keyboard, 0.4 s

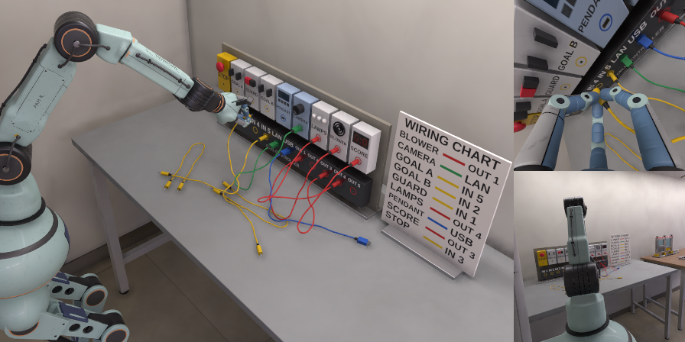R -44 856 1471, 51 63 59, -40 78 -49, 6, tips 0 -9 143, 11 3 145, -12 3 145. Base. Camera 1044, 0 59 81, 100 1 0

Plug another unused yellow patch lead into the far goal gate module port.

> d32 r3 w19 i1 e3 j1 x6
